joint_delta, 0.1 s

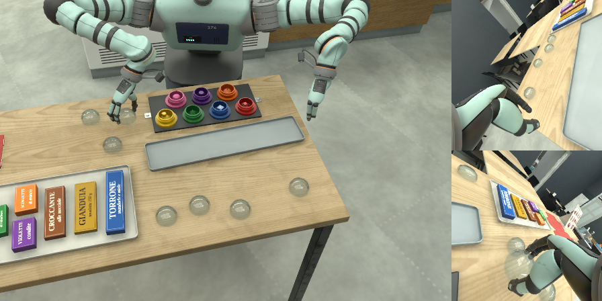R joints 134 74 -99 121 -140 111 -103, 564 -218 873, 0 0 -100, 77 -64 1, 53, tips 13 8 104, 18 74 105, 3 73 105. L joints 135 100 -100 105 118 -69 38, 597 338 933, 0 0 -100, -97 26 0, 8, tips 13 -25 105, 13 -54 106, 5 -37 62. Torso joints 73. Base. Camera 1514 69 1822, -65 2 -76, -1 100 3

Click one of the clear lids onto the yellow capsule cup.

R512426518508515542554485t501512499i500493500m500495500 L500500500500500500500501t500500500i500500500m500500500 B500500500
